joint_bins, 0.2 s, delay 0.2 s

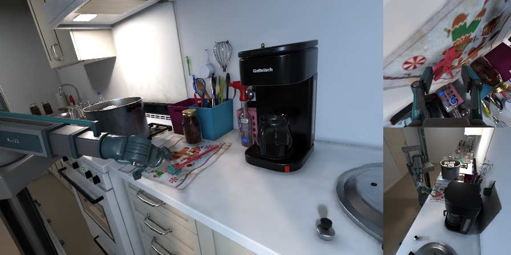R joints 17 80 66 64 49 -77 -47, 679 -17 39, 32 68 -66, -44 73 53, 55. Torso joints 715. Camera 774 -732 420, 0 95 -32, 99 -5 -15

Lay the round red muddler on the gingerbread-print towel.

128 128 128 128 128 128 128 148 128
